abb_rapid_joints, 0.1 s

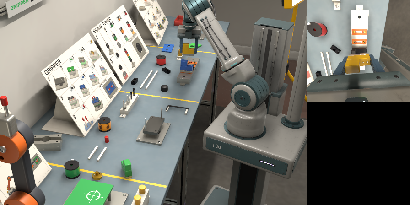R joints 98 42 -50 85 33 69 6, -293 -435 128, 1 1 -100, -36 93 1, 60. Torso joints 480. Base. Camera 1366 377 899, -74 -45 -50, -52 85 0
MoveAbsJ [97.6,41.5,-50.0,85.2,32.6,69.4,6.4], vmax, fine, tool0;
g_MoveTo 59.5;
Set_torso [479.8];
Set_base [0.0,0.0,0.0];

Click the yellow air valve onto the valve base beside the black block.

MoveAbsJ [101.5,46.5,-49.0,82.1,35.8,68.0,9.2], vmax, fine, tool0;
g_MoveTo 49.5;
